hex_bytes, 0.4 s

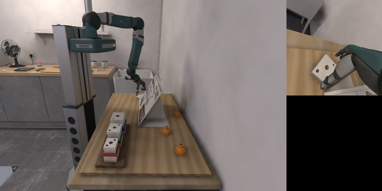R -4 467 1284, 9 99 -10, 72 0 69, 70, tips 15 -11 123, 15 104 124, 6 44 74. Base. Camera 528, 1 36 93, 100 -2 0

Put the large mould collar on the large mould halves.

8327EC93B80B83883745B800800800800800800800800800800800800
